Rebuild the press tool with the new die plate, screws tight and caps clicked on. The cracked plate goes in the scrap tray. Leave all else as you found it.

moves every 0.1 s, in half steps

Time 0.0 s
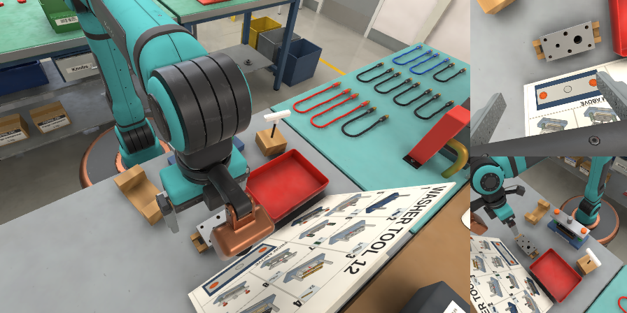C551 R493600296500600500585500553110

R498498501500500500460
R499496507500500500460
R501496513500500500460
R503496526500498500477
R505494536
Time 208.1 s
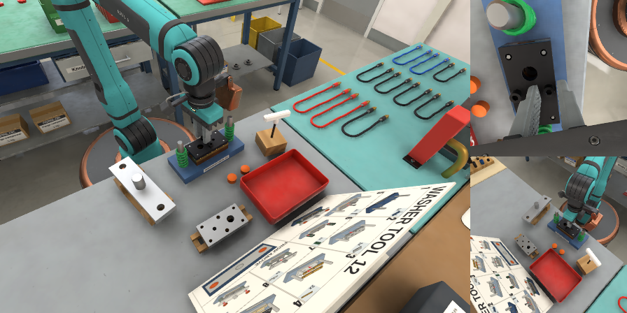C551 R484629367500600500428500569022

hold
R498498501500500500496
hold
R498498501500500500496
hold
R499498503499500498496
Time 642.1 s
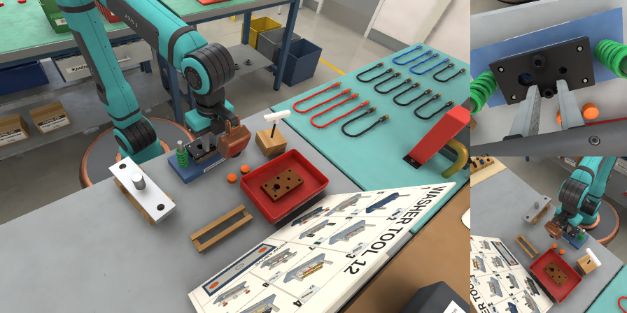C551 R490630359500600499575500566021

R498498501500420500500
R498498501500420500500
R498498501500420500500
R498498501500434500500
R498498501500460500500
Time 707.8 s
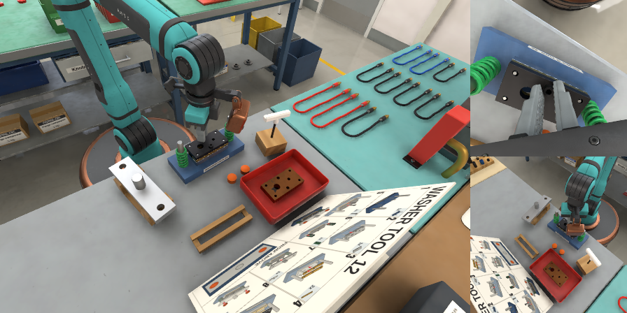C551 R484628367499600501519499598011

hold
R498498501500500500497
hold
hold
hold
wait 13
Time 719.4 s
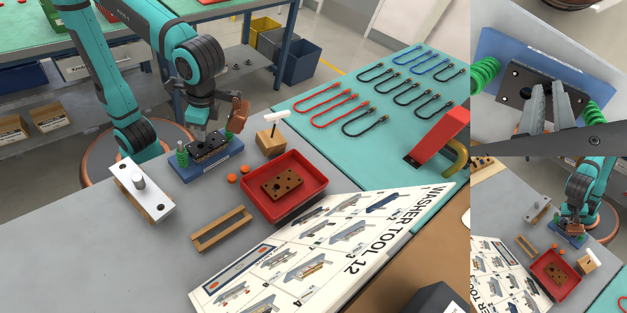C551 R484628367499600501520499598011

R499498503500568500500
R499498503500592500500
R499498503500602500500
R498498501500604500500
R498498501500604500500
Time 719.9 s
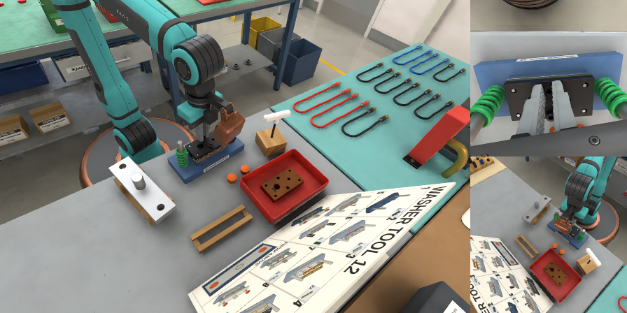C551 R484628367500600502572499570011

R498498501500602500500
R498498501500602500500
R501498502500602500500
R501498502498604501500
R501498502498604501500
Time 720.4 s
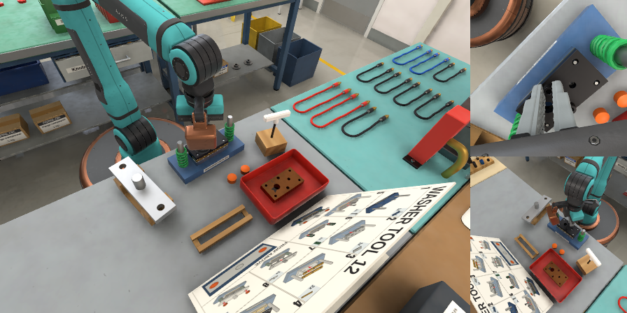C551 R484628367501600501600499503011

R501498502500604500500
R498498501500602500500
R498498501500602500500
R498498501500602500500
R498498501500604500500
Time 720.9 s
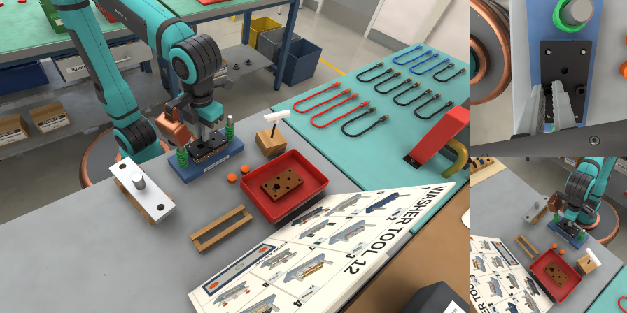C551 R484628367502600500575499434011

R498498501500604500500
R498498501501604502500
R498498501501602502500
R498498501500602500500
R498498501500596500500
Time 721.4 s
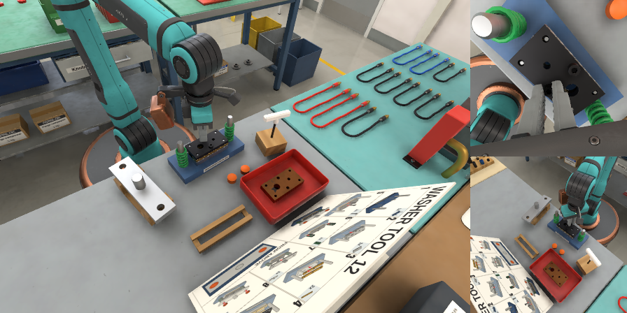C551 R484628366501600499510499401011

R498498501500568500500
hold
hold
hold
hold
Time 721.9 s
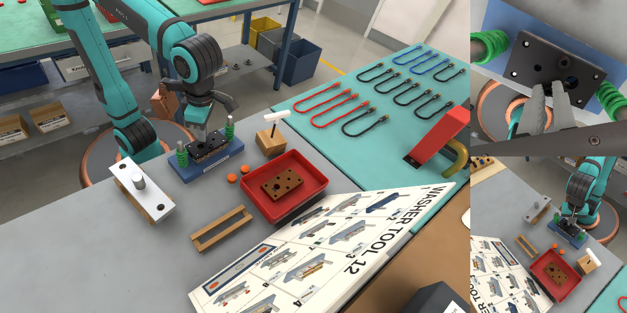C551 R484629366501600499480499402011

R498498501500500500510
hold
hold
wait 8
R499498503500500500496
hold
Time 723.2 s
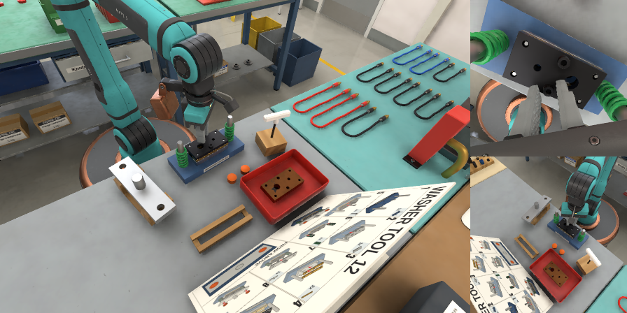C551 R484629366501600499480499402017

R498498501500500500496
hold
R498498501500500500497
hold
R498498501500500500497
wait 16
R498498501500500500508
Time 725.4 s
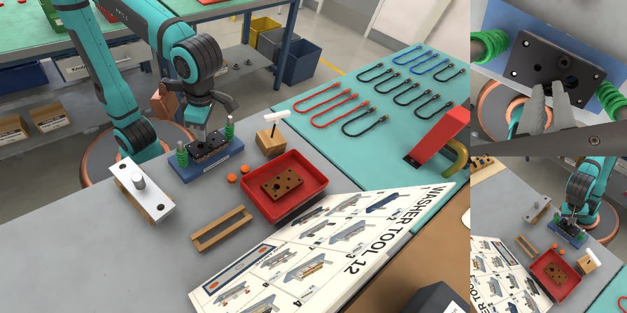C551 R484629366501600499480499402011

hold
hold
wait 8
R498498501500494500500
R499498503500472500500
R499498503500446500500
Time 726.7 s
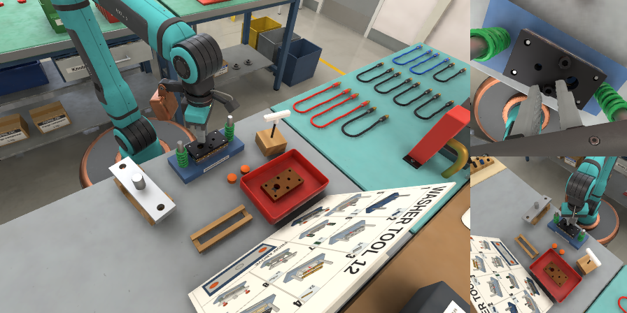C551 R484628366501600499488499401019

R499498503498428501500
R498498501498422501500
R498498501498420501500
R498498501498420501500
R500498500498420501500
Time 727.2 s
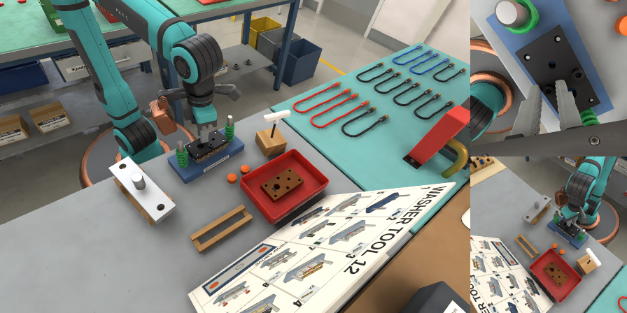C551 R484629366500600499543499410019

R500498500498420501500
R498498501500420500500
R499498503500420500500
R498498504499420498500
R499498503497420499500
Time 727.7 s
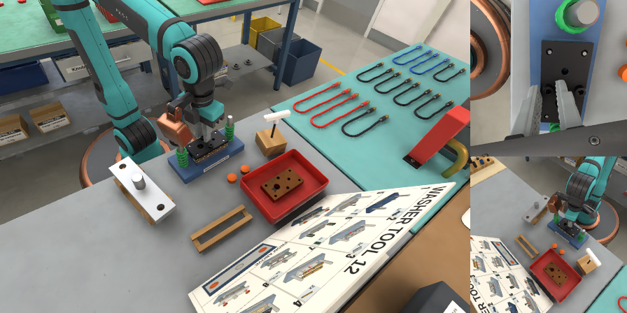C551 R484629366501600499586498449019

R498498501497420499500
R498498501498420501500
R498498501498420501500
R498498501498420501500
R500498500498420501500
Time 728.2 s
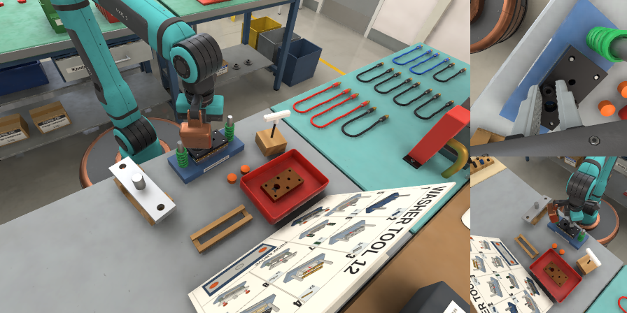C551 R484629366501600498600499504019

R500498500500420500500
R498498501500420500500
R499498503500420500500
R498498504498420501500
R498498501498422501500
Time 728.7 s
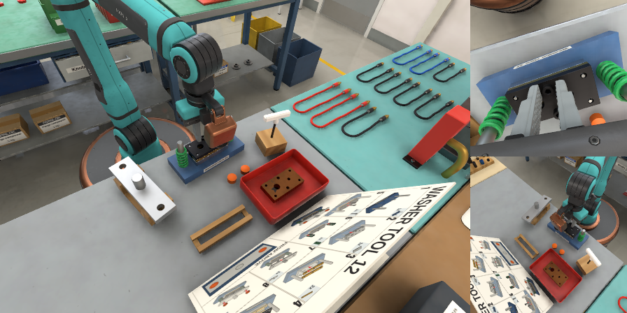C551 R484629367502600499581500559019

R498498501498422501500
R498498501500420500500
R498498501500420500500
R498498501500420500500
R498498501500426500500
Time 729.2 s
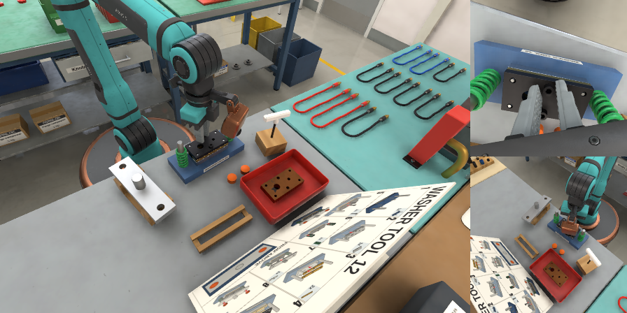C551 R484629367502600499536500593019

R498498501500448500500
hold
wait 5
R499498503500500500496
hold
hold
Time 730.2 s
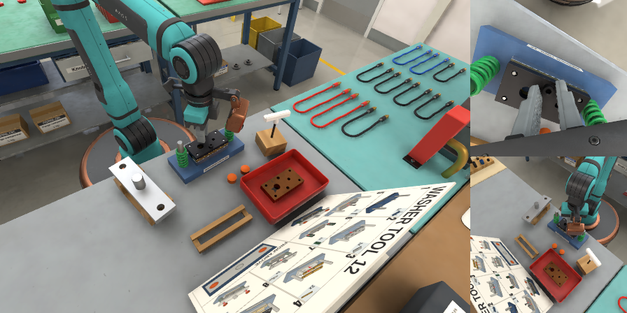C551 R484629367502600500520500598019

hold
hold
R500498500499500498496
hold
R498498501500500500497
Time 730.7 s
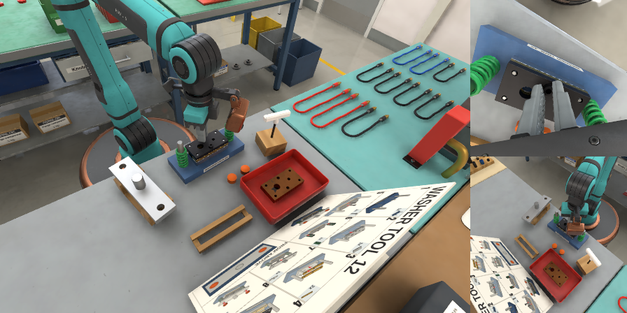C551 R484629367502600499519500598012

hold
hold
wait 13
R498498501500504500500
R498498501500514500500
R498498501500526500500
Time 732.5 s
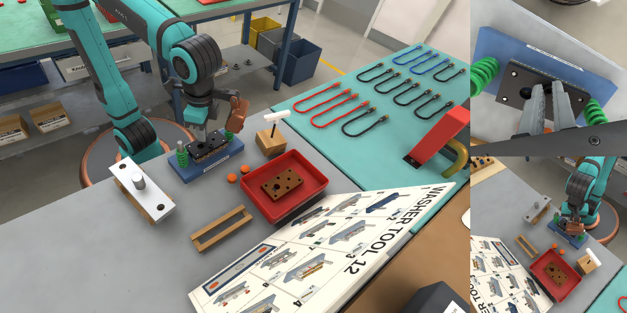C551 R484629367502600500523500597011

R498498501500536500500
R498498501500540500500
R498498501500540500500
R498498501500540500500
R498498501499540498500
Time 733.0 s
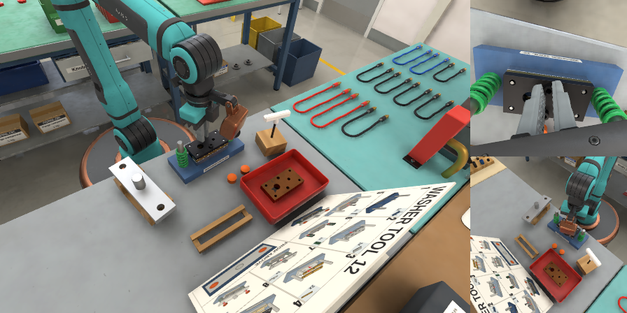C551 R484629367502600499550500587011

R499498503499540498500
R499498503500540500500
R499498503500540500500
R498498501500540500500
R498498501500540500500
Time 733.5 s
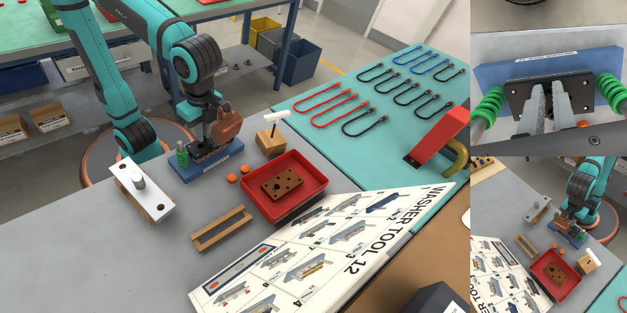C551 R484629367502600498573500569011

R500498500502540499500
R500498500502540499500
R500498500500540500500
R499498503500540500500
R499498503500540500500
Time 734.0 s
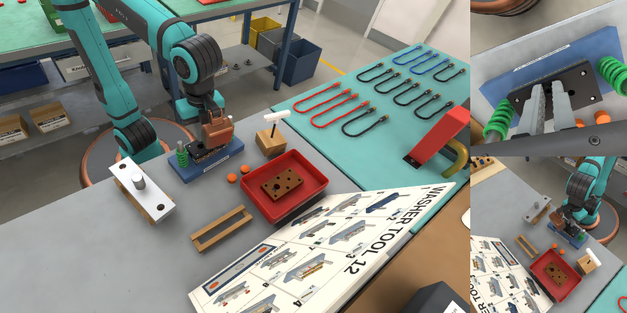C551 R484629366501600499589499545011

R499498503499536498500
R499498503499524498500
hold
R499498503500504500500
hold
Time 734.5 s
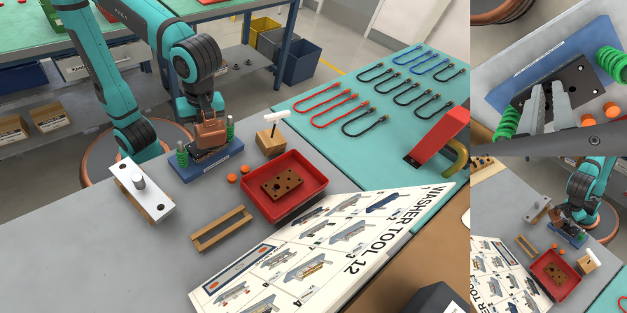C551 R484629366502600498595499532011

hold
hold
R499498503502518499500
R499498503502548499500
R498498501502576499500
R498498501502592499500
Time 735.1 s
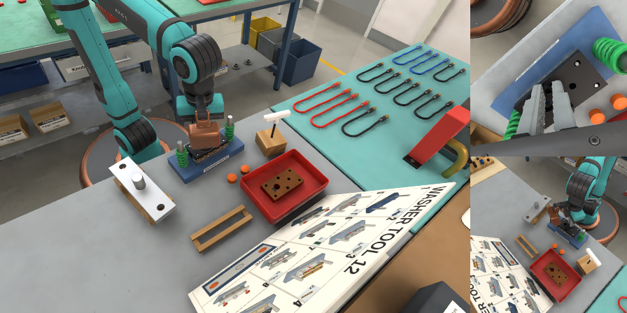C551 R484629366502600498599499511011

R498498501502596499500
R498498501502596499500
R498498501502596499500
R498498501502596499500
R498498501502596499500
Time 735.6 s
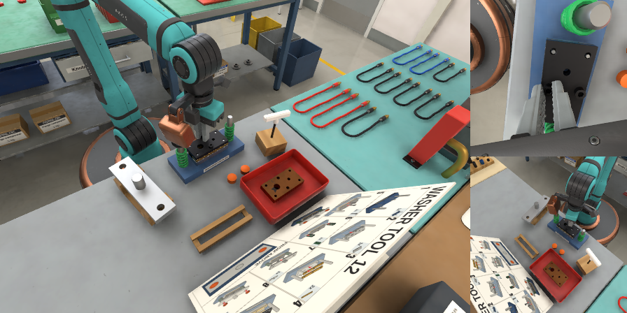C551 R484629366501600499583498445011

R499498503500596500500
R499498503500596500500
R499498503502596499500
R498498501502596499500
R498498501502596499500
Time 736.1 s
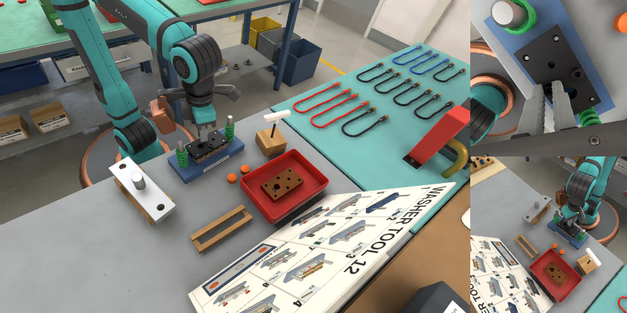C551 R484629366501600498529498404011

R498498501502596499500
R498498501502578499500
hold
hold
R498498501500504500500
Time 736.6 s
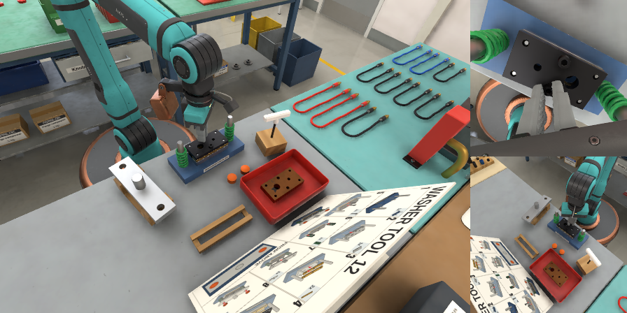C551 R484629366501600499481499402011

hold
hold
hold
R498498501500500500508
hold
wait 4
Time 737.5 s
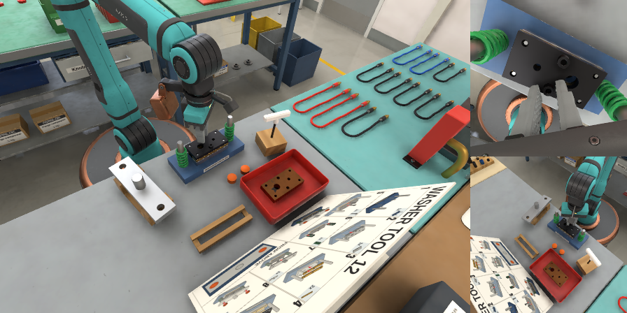C551 R484629366501600499480499402019

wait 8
R499498503500494500500
R499498503500472500500
R499498503500446500500
R498498501498428501500
R500498500498422501500
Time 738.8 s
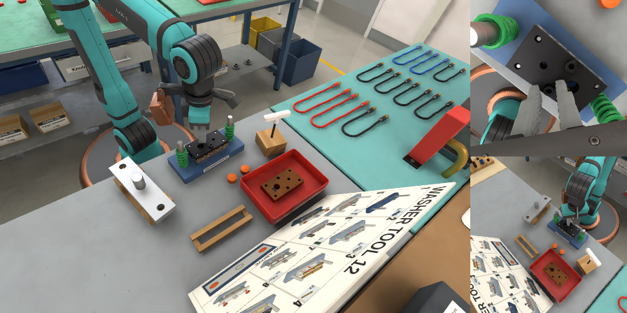C551 R484629366501600499510499400019

R500498500498420501500
R500498500498420501500
R498498501498420501500
R498498504498420501500
R498498504500420500500
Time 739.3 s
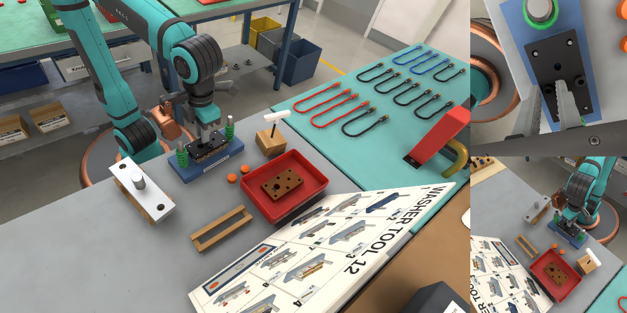C551 R484629366501600498563498422019

R499498503500420500500
R498498501500420500500
R498498501497420499500
R498498501497420499500
R498498501497420499500
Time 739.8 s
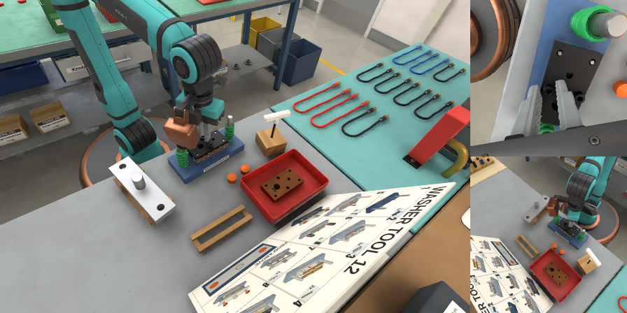C551 R484629367501600498593498464019

R500498500498420501500
R500498500500420500500
R500498500500420500500
R498498501500420500500
R498498501498420501500
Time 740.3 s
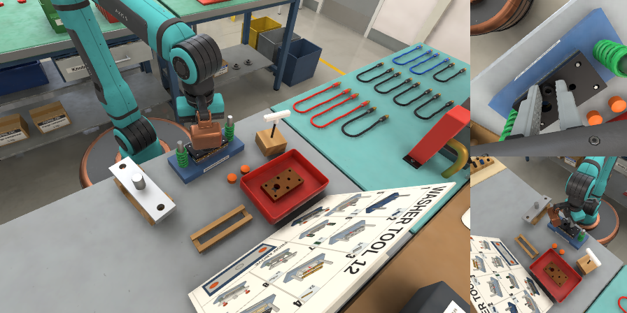C551 R484629366502600499598499521019

R498498504498420501500
R499498503498420501500
R499498503500422500500
R498498501500422500500
R498498501500420500500
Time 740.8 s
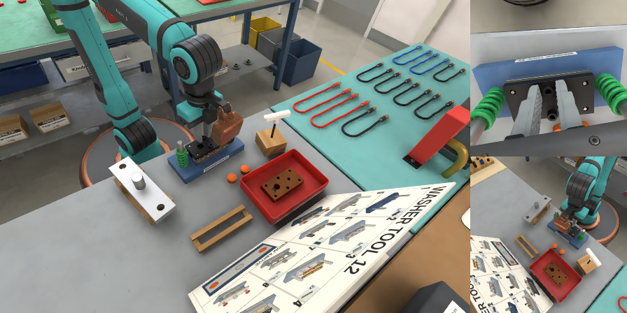C551 R484629367502600499566499575019

R498498501498420501500
R498498501498420501500
R498498501498426501500
R498498501500448500500
hold
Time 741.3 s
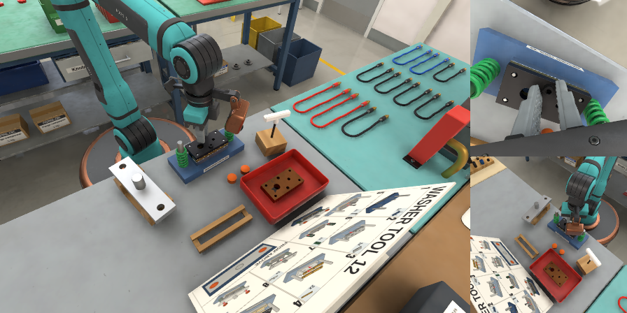C551 R484629367501600499521501598019

hold
hold
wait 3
R498498501500500500496
hold
R499498503499500498496
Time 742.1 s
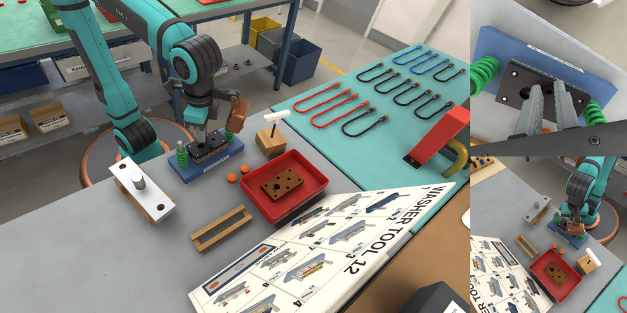C551 R484629367501600499520500598015

hold
R499498503500500500497
R498498501500500500500
hold
hold
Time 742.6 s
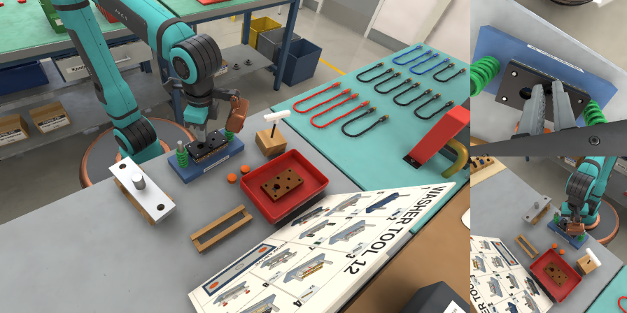C551 R484629367502600499520500598011

hold
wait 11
R498498501500508500500
R498498501500536500500
R498498501502568499500
R498498501502592499500
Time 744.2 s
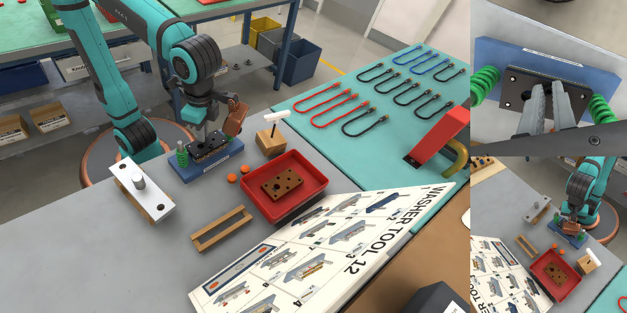C551 R484629367502600499541500591011

R499498503502602499500
R499498503500604500500
R499498503500604500500
R498498501502602499500
R498498501502602499500
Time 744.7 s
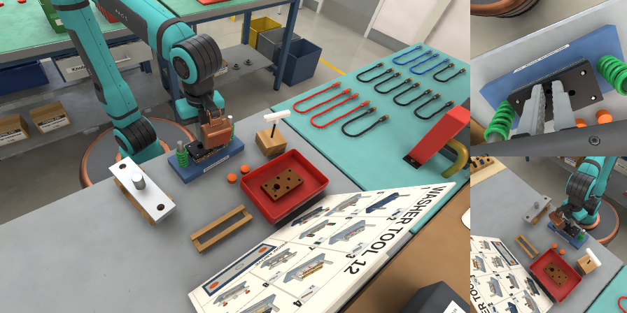C551 R484629367502600499592499539011

R498498501502602499500
R499498503500604500500
R501498502500604500500
R501498502500604500500
R501498502502602499500
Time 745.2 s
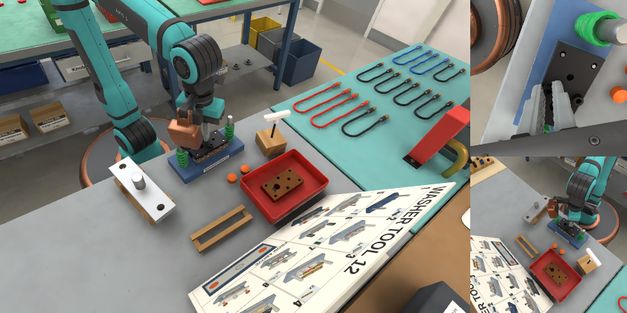C551 R484629366501600498594498465011

R500498500502602499500
R498498501502602499500
R498498501502604499500
R498498501501604497500
R498498501501604497500
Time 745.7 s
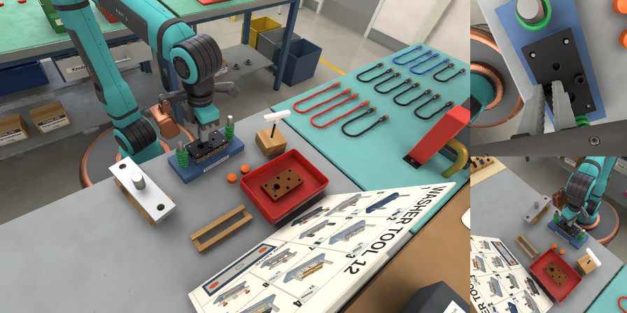C551 R484629366501600498545498411011

R498498501502602499500
R498498501502602499500
R500498500502596499500
R500498500500568500506
hold
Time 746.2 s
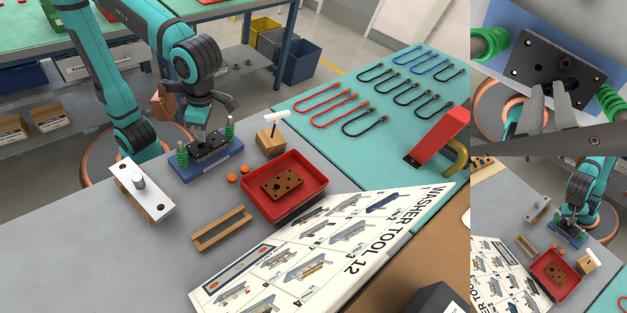C551 R484629366501600499482499402013

hold
R498498501500502500500
hold
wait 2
R498498501500500500514
R498498501500500500506
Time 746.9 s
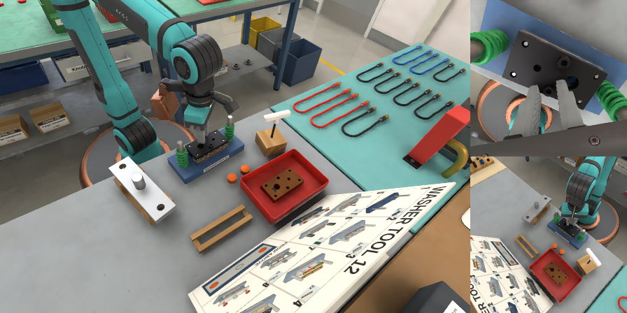C551 R484629366501600499480499402027

hold
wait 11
R499498503500494500500
R499498503500472500500
R498498501500446500500
R498498501498428501500
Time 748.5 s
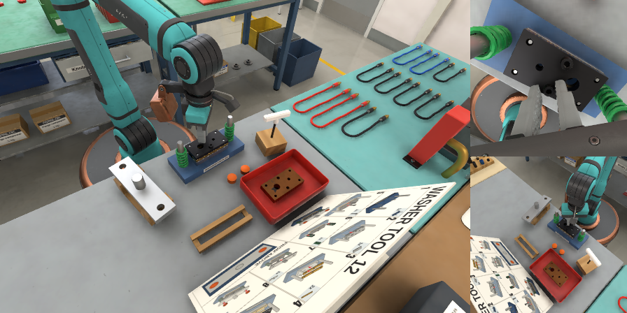C551 R484629366501600499492499400018

R498498501498422501500
R499498503498420501500
R499498503498420501500
R498498501498420501500
R498498501498420501500
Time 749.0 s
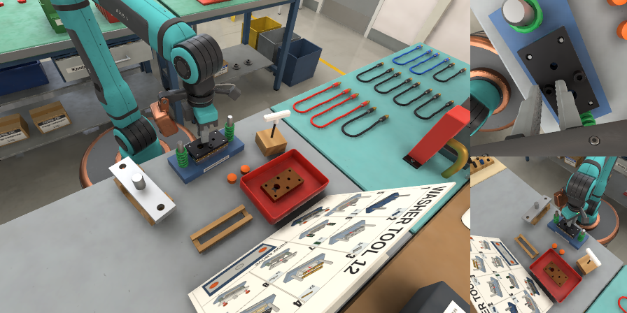C551 R484629366500600498548498412018

R498498501500420500500
R498498501500420500500
R498498501499420498500
R498498501497420499500
R498498501497420499500
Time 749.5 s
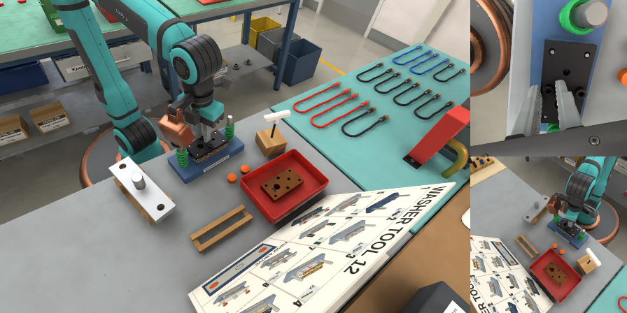C551 R484629366501600499586498448018

R500498500498420501500
R501498502498420501500
R499498503498420501500
R499498503498420501500
R497498502500420500500
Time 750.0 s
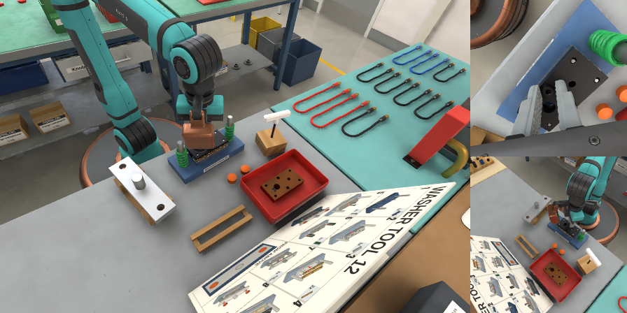C551 R484629367501600498600499510018

R498498501500420500500
R498498501500420500500
R498498501498420501500
R498498501498422501500
R498498501498422501500
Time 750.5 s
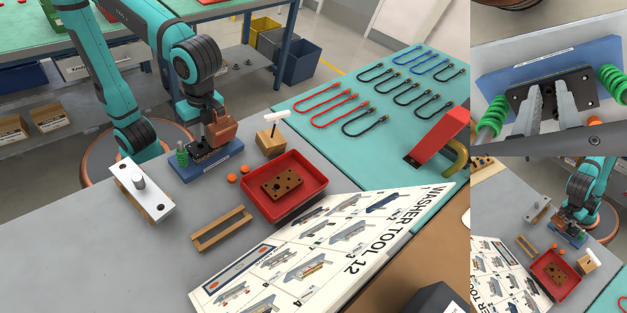C551 R484629367502600499578500563018

R498498501500420500500
R498498501500420500500
R498498501500420500500
R498498501500426500500
R499498503500448500500
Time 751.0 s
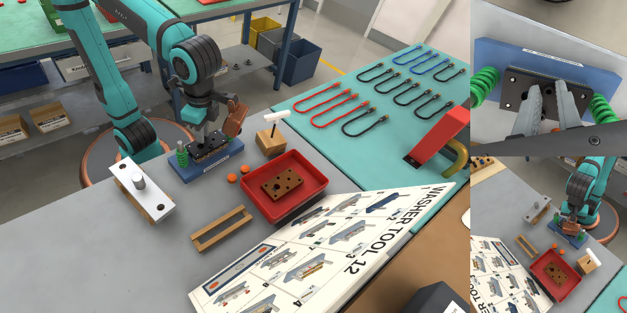C551 R484629367502600499531500595018

hold
hold
hold
hold
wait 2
R500498500500500500496
